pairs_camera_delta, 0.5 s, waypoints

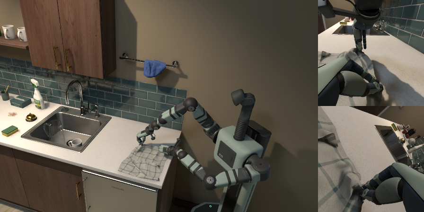R -133 273 1771, -8 84 53, -99 -14 7, 0, tips 13 32 105, 17 42 105, 4 41 106, -10 38 102. L 35 298 1753, 2 13 99, 99 12 -4, 0, tips 15 -32 106, 14 -43 105, 5 -38 53, -8 -35 47. Camera 2086, 7 -86 -50

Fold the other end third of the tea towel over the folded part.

R: position x=-20 y=-9 z=-87 rotation rx=+8.1 ry=+4.4 rz=+6.4 thumb thumb_x=+2 thumb_y=+20 thumb_z=-8 index index_x=-1 index_y=-14 index_z=-5 middle middle_x=+0 middle_y=-7 middle_z=-4 ring ring_x=+0 ring_y=+0 ring_z=+0 | L: position x=-23 y=-2 z=-101 rotation rx=+4.1 ry=+3.7 rz=+5.6 thumb thumb_x=-1 thumb_y=-13 thumb_z=-4 index index_x=+1 index_y=+10 index_z=-3 middle middle_x=+0 middle_y=+0 middle_z=+1 ring ring_x=+0 ring_y=+1 ring_z=+1
